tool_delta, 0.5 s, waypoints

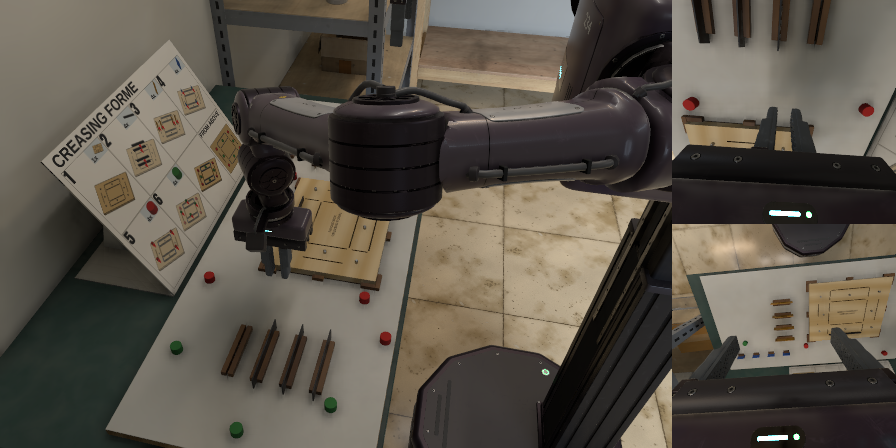R 113 395 944, 0 100 0, -22 0 -98, 110. L -97 653 601, 0 100 0, -98 0 22, 15. Base. Camera 733, 0 68 73, 100 0 0

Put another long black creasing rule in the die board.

R500501500500500500500 L608489514500500500500 B500500500
